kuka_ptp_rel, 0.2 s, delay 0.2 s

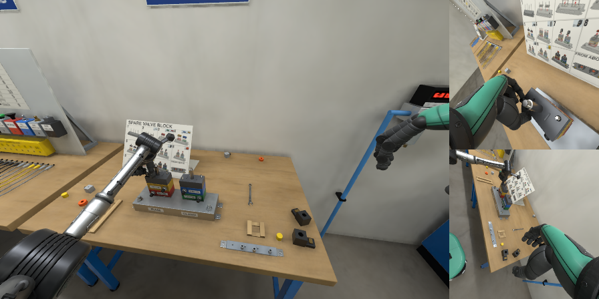R joints 96 113 -50 132 122 -84 -2, 269 -331 445, -1 0 -100, 87 50 -1, 62, tips 15 8 124, 21 85 125, 4 85 125, -13 85 122, -28 88 109. L joints 57 14 -32 61 0 -92 69, 655 248 158, 0 -2 -100, -59 -80 1, 2, tips 18 -35 107, 18 -61 108, 7 -43 74, -10 -40 66, -21 -39 60. Torso joints 322. Base. Camera 114 -11 602, 85 -10 -52, -11 -99 1

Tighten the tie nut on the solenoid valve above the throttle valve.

R: PTP_REL {A1 0.05, A2 0.09, A3 0.01, A4 0.04, A5 0.06, A6 -0.01, A7 -0.03}
R: GRIP(62.1)
L: PTP_REL {A1 -3.46, A2 3.36, A3 -0.26, A4 7.57, A5 2.20, A6 2.42, A7 -7.38}
L: GRIP(0.4)
L: SET_thumb({thumb_x 0.5, thumb_y -5.3, thumb_z -4.6})
L: SET_index({index_x 0.7, index_y 7.0, index_z -5.3})
L: SET_middle({middle_x 0.0, middle_y 0.1, middle_z -2.2})
L: SET_ring({ring_x 0.0, ring_y -1.0, ring_z -2.1})
L: SET_little({little_x -0.5, little_y -0.1, little_z -2.1})
